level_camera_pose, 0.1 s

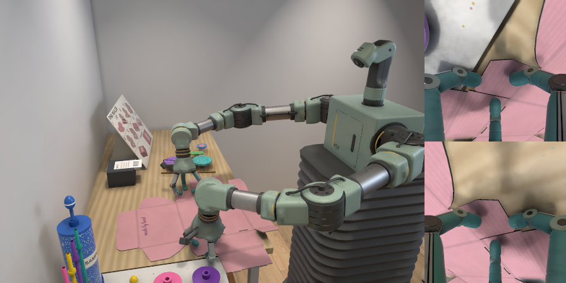R -108 670 1097, 7 97 -25, 72 13 69, 43, tips 0 -30 132, 25 14 132, -26 15 132. L -24 670 777, -7 97 25, -96 -13 25, 43, tips 0 30 133, 25 -15 132, -26 -15 133. Base. Camera 677, 0 38 93, 100 1 0
R473668524507597475572513569043t500500500i500500500m500500500 L494668444493597525404487525043t500500500i500500500m500500500 B500500500

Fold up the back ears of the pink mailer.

R473667522507596475572513569044i502501501 L493667446494597525404487525044i500500501
